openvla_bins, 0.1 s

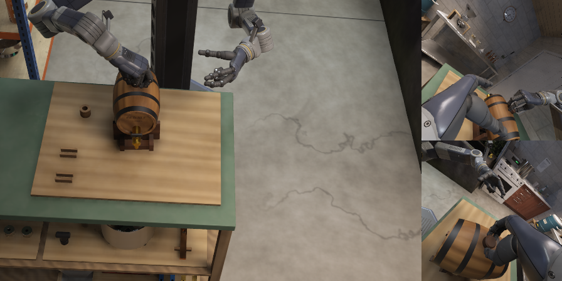R -221 -174 1747, -6 59 80, 99 11 0, 23, tips 14 28 124, 23 67 125, 5 64 124, -10 43 56, -22 42 50. L -16 -222 1781, -98 9 -18, -18 -80 57, 96, tips 15 12 123, 24 -102 126, 6 -106 125, -10 -40 66, -21 -39 60. Base. Camera 1543, 9 -59 -80

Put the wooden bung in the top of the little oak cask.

128 129 129 128 128 128 22 128 128 128 128 128 128 128 128 128 128 128 128 128 128 128 128 128 128 128 128 128 255 128 128 128 128 128 128 128 128 128 128 128 128 128 128 128 128 128 128
